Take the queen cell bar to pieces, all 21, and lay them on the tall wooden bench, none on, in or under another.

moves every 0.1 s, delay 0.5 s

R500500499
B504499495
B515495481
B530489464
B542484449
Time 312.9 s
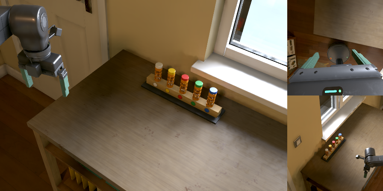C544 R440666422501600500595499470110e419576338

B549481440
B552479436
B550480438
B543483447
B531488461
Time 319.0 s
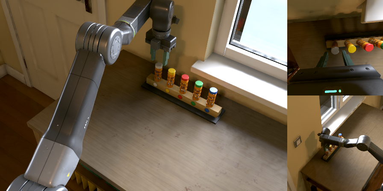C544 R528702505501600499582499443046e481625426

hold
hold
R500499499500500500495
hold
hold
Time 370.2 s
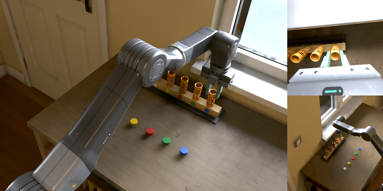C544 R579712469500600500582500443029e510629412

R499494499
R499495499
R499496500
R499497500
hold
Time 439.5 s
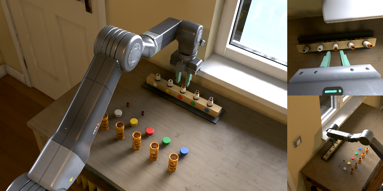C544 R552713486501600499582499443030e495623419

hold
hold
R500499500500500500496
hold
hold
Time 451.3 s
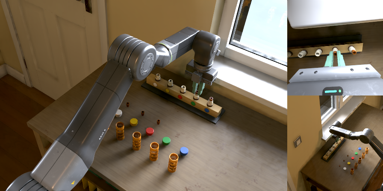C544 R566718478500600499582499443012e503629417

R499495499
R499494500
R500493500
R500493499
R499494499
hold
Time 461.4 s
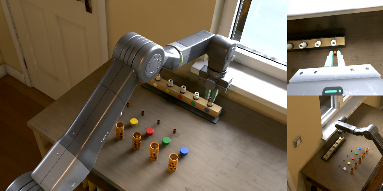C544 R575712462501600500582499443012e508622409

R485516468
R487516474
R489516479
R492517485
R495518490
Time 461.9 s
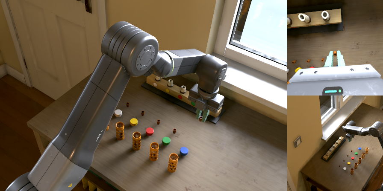C544 R565719442501600500582499443012e503608399

R497515495
R498510498
R498505499
R499503500
R499501500
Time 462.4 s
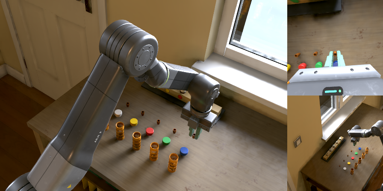C544 R559728430501600500582499443012e502605395

hold
hold
hold
R499499500500500500518
hold
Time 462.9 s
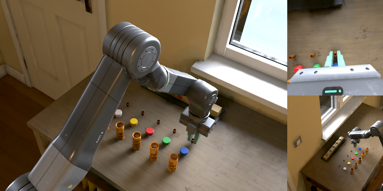C544 R559733430500600500582499443012e504607396

hold
hold
hold
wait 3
R500496499
R500491500
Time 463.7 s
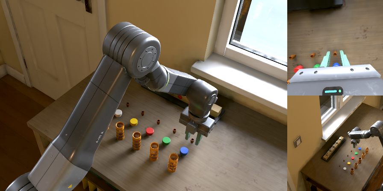C544 R559733430500600499582499443030e504607396

R500485502
R500481505
R503481510
R506484516500500500508
R510486525
R513486532
R515485536
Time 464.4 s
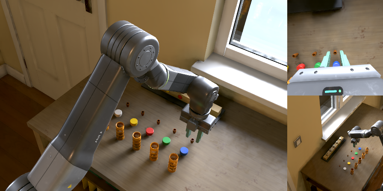C544 R559728430500600499582499443030e503606395

R517485537
R519486536
R519489535
R517494532
R515497528
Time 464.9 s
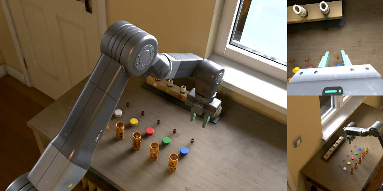C544 R564720443500600499582499443038e502607398

R512500523
R510502519
R507507513
R504512508
R501515503
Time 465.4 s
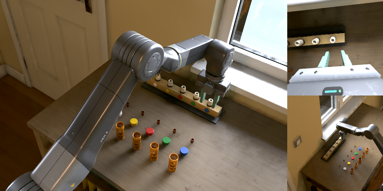C544 R575715462500600499582499443038e507620407

R500514500
R499510499
R499506499
hold
hold
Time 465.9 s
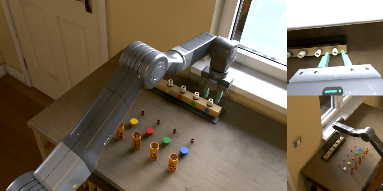C544 R579719470500600499582499443038e511631413

hold
R499499499500500499495
hold
hold
R500499500500500500495
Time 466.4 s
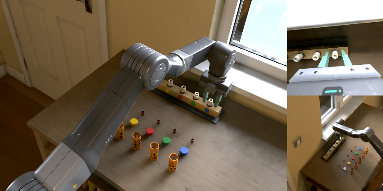C544 R579723469500600499582499443038e511634414

hold
R499499499500500500495
R499499499
R499499499501500500495
hold
R500499499500500500495
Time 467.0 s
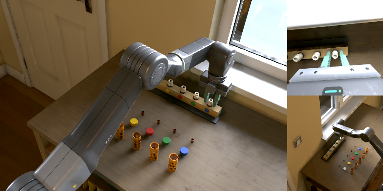C544 R579723469501600499582499443028e511633414

hold
hold
hold
hold
hold
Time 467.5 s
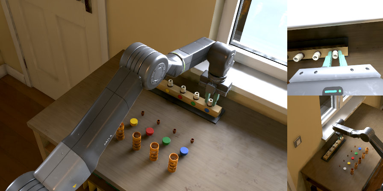C544 R579723470501600500582499443020e511633414

R499498499
R499496499
R499495499
R499493499
R499491499
R499492499
R499494499
R499498499
R500499499
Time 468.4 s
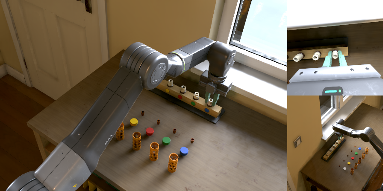C544 R579723470501600500582499443020e511633414

hold
hold
hold
R499496500
R498492499
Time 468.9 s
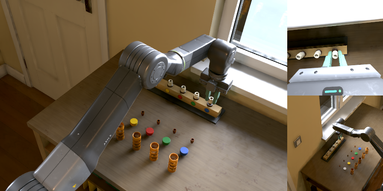C544 R579720469501600500582499443020e511632414

R497490496
R496491492
R494494485
R491498476
R487501468
R484505463
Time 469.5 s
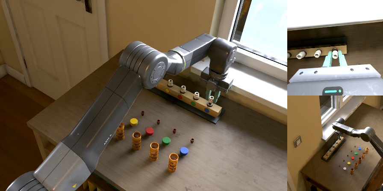C544 R579719469501600500582499443020e511631413

R483511463
R485516466
R489520473
R492522479
R494521487
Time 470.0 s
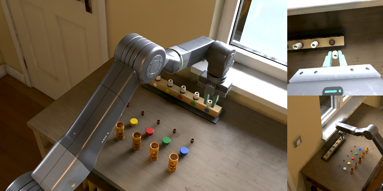C544 R575717460501600500582499443020e508621407

R496519492
R498515496
R499511499
R499506500
R499503500
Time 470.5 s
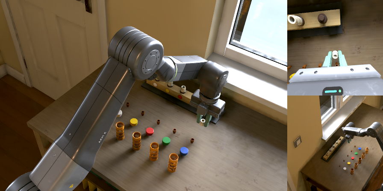C544 R568727444501600500582499443020e506613401

hold
hold
hold
R499499500500500500518
hold
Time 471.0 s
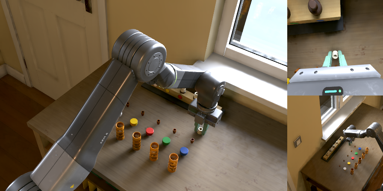C544 R567734442501600500582499443020e508616402

hold
hold
hold
hold
R499495499
R499491499
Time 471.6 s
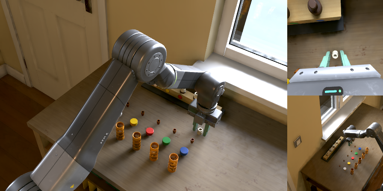C544 R567735442501600500582499443038e508616403

R499485500
R499480501
R499477505
R498478510
R496481517
R495483524
R495483531
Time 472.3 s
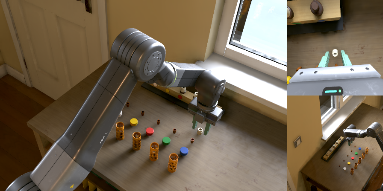C544 R567731442501600500582499443038e507614402

R494484536
R496488538
R498492537
R500496533
R500498529
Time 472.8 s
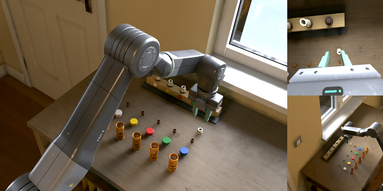C544 R566720449501600500582499443038e503612402

R500500524
R500502519
R500508512
R500513506
R500514502
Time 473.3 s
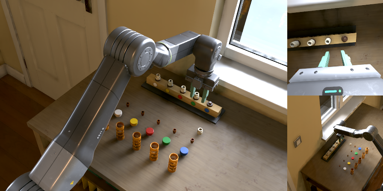C544 R565715469501600499582499443038e502620411

R500513501
R500510500
R500506499
R500502499
hold
